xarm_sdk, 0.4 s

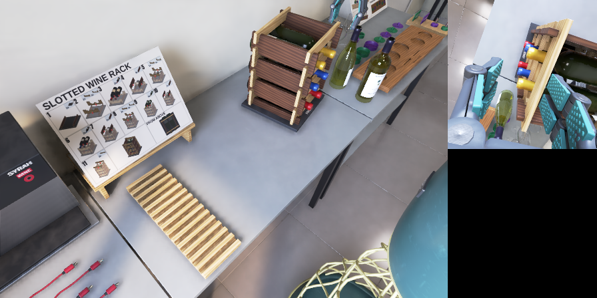R 618 -437 1255, 2 0 -100, 99 13 2, 60. Base. Camera 276 491 1708, 43 -46 -77, -73 -68 0
arm.set_servo_cartesian([617.8, -437.3, 1255.0, 178.7, 0.0, 97.4])
arm.set_gripper_position(459)
base.move(0.0, 0.0, 0.0)

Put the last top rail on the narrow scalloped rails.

arm.set_servo_cartesian([591.1, -426.5, 1274.3, 179.2, -0.2, 97.4])
base.move(0.0, 0.1, 0.0)
